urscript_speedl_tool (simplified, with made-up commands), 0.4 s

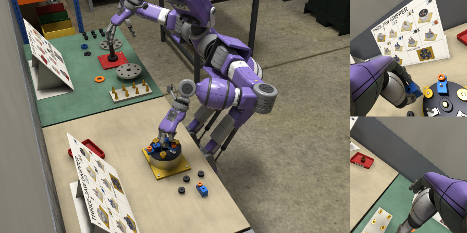R -266 879 1648, 0 100 0, -90 0 -43, 96, tips 15 -12 123, 21 106 124, 4 106 125, -13 107 122. L -51 1044 1117, -1 100 -1, 60 1 80, 17, tips 16 -31 124, 23 -63 125, 7 -63 125, -10 -42 56. Base. Camera 1211, -1 64 77, 100 2 0

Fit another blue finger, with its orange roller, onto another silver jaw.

right: speedl(in_tool([0.000, 0.000, 0.000, 0.00, 0.00, 0.00]), a=5)
right: rq_move(0)
right: set_thumb([0.000, 0.000, 0.000])
right: set_index([0.000, 0.000, 0.000])
right: set_middle([0.000, 0.000, 0.000])
right: set_ring([0.000, 0.000, 0.000])
left: speedl(in_tool([0.011, 0.062, 0.030, 0.00, 0.00, 0.00]), a=5)
left: rq_move(248)
left: set_thumb([0.000, 0.000, 0.000])
left: set_index([0.000, 0.000, 0.000])
left: set_middle([0.000, 0.000, 0.000])
left: set_ring([0.000, 0.000, 0.000])
set_base([0.000, 0.000, 0.000])
